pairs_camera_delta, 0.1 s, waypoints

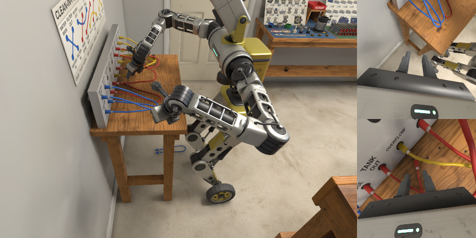R -278 -252 1300, -47 43 77, 51 -57 64, 32. L -66 -4 838, -35 27 90, 83 -36 43, 31. Base. Camera 1590, 4 -73 -69

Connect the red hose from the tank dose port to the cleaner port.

R: position x=-2 y=+2 z=+4 rotation rx=-0.3 ry=-0.3 rz=-0.9 grip=-6 | L: position x=+0 y=-1 z=+0 rotation rx=+0.0 ry=-0.2 rz=-0.3 | base forward=+0 left=+0 turn_left=+0.0
